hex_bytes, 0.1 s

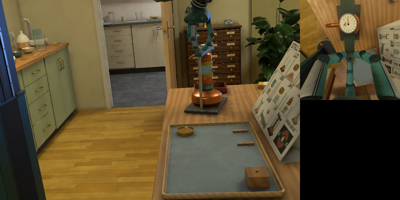R 166 220 1297, 0 100 0, 56 0 -83, 21, tips 0 -19 152, 17 10 153, -16 9 152. Base. Camera 484, -3 30 95, 100 9 0

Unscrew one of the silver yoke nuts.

800800800800800800DA3800800800800800800800800800800800800
